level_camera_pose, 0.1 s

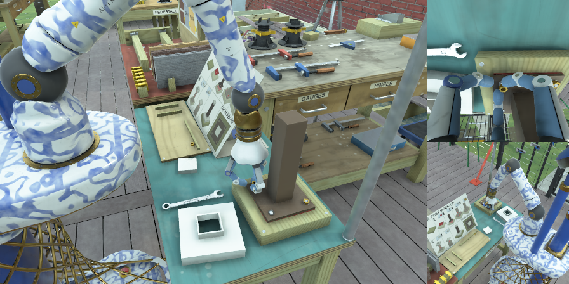R 90 537 563, 7 99 -10, 98 -9 -20, 18, tips 0 -16 133, 14 8 133, -15 10 133. Base. Camera 1349, -1 57 82, 100 2 0
R522634391507599490598491480018t500500500i500500500m500500500 B500500500

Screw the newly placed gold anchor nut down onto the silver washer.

R524634388510598486598488482016t500499500m502497499
